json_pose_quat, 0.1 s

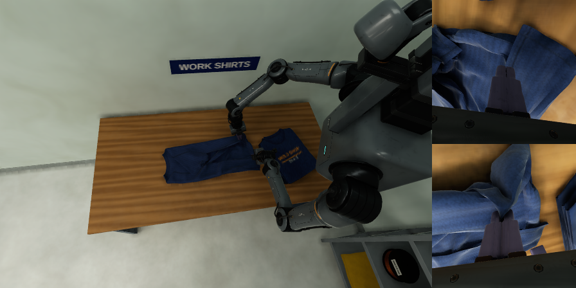R 391 -181 100, -31 3 -95, -79 -57 24, 4. L 260 -103 73, 25 -34 -91, -53 73 -42, 0. Base. Camera 391 502 1271, 9 -44 -89, -93 -36 8
{"right": {"position": [0.391, -0.181, 0.100], "rotation": [0.061, 0.874, -0.460, -0.145], "gripper": 0.004}, "left": {"position": [0.260, -0.103, 0.073], "rotation": [0.066, -0.302, 0.929, -0.206], "gripper": 0.000}, "base": [0.000, 0.000, 0.000]}

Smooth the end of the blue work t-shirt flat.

{"right": {"position": [0.384, -0.175, 0.093], "rotation": [0.082, 0.870, -0.461, -0.154], "gripper": 0.003}, "left": {"position": [0.247, -0.092, 0.079], "gripper": 0.005}}
